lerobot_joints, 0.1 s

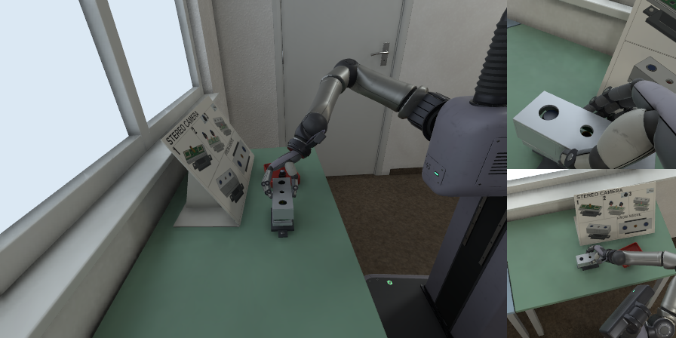R joints 119 38 61 115 65 31 -74, 503 60 90, -3 60 -80, 100 6 1, 43, tips 13 10 105, 18 65 106, 3 66 105, -11 65 102. Torso joints 613. Base. Camera 484 576 458, 14 -86 -49, -99 -11 -10
{"j1.pos": 118.8, "j2.pos": 37.8, "j3.pos": 60.8, "j4.pos": 114.9, "j5.pos": 64.7, "j6.pos": 31.3, "j7.pos": -73.8, "grip.pos": 53, "thumb_x.pos": 12.6, "thumb_y.pos": 10.0, "thumb_z.pos": 104.6, "index_x.pos": 17.7, "index_y.pos": 65.5, "index_z.pos": 105.6, "middle_x.pos": 3.3, "middle_y.pos": 65.6, "middle_z.pos": 105.4, "ring_x.pos": -10.6, "ring_y.pos": 65.3, "ring_z.pos": 102.2, "t1.pos": 613.1, "forward.pos": 0.0, "left.pos": 0.0, "turn_left.pos": 0.0}

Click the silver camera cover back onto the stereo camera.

{"j1.pos": 118.7, "j2.pos": 37.7, "j3.pos": 60.8, "j4.pos": 114.6, "j5.pos": 64.8, "j6.pos": 31.2, "j7.pos": -74.0, "grip.pos": 35, "thumb_x.pos": 12.1, "thumb_y.pos": 29.0, "thumb_z.pos": 101.6, "index_x.pos": 17.5, "index_y.pos": 55.6, "index_z.pos": 104.4, "middle_x.pos": 3.4, "middle_y.pos": 59.8, "middle_z.pos": 104.3, "ring_x.pos": -10.4, "ring_y.pos": 61.8, "ring_z.pos": 101.7, "t1.pos": 613.1, "forward.pos": 0.0, "left.pos": -0.1, "turn_left.pos": 0.0}
